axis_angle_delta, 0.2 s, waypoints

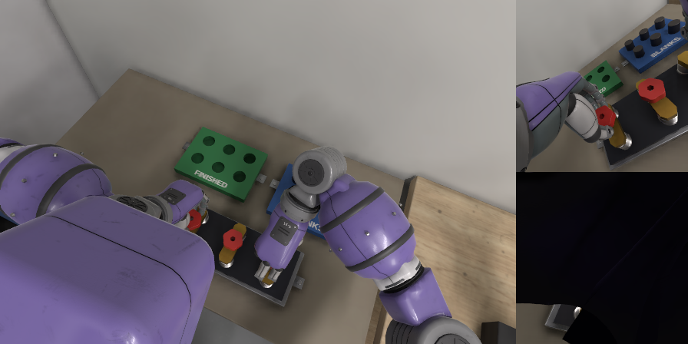R 423 -95 102, 0 2 -100, -99 15 1, 32, tips 16 23 124, 24 70 125, 5 70 125, -10 42 57. L 423 94 102, -1 -1 -100, -100 1 1, 33, tips 15 -22 124, 24 -70 125, 6 -70 125, -10 -42 57. Camera 262 -84 709, 46 15 -87, 42 -91 7

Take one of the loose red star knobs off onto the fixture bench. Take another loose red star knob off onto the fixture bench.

right position: 0.0 0.1 0.3; rotation: -0.04 -0.02 1.00 26.1; gripper: 1.8; thumb: 0.0 2.9 -0.9; index: -0.1 -1.4 -0.4; middle: 0.0 -1.6 -0.6; ring: 0.0 0.0 0.0
left position: 0.0 0.0 0.2; rotation: 0.03 -0.01 1.00 26.1; gripper: 1.8; thumb: 0.3 -3.0 -1.0; index: -0.2 1.4 -0.4; middle: 0.0 1.6 -0.6; ring: 0.0 -0.1 -0.1
